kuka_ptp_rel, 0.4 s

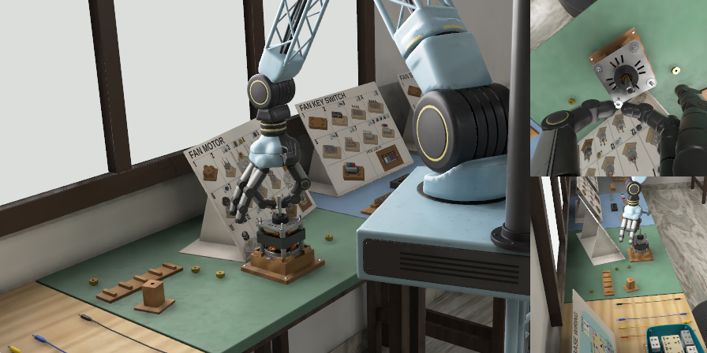R joints 43 37 14 116 -18 29 -58, 552 -308 935, 0 0 -100, 75 66 0, 7, tips 0 -17 158, 30 100 174, 0 14 160, -30 100 174. Torso joints 580. Base. Camera -184 1257 1524, 42 -86 -29, -90 -42 -6

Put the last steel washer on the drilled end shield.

PTP_REL {A1 -0.13, A2 0.40, A3 -0.18, A4 -0.08, A5 -0.14, A6 -0.33, A7 0.10}
GRIP(0.0)
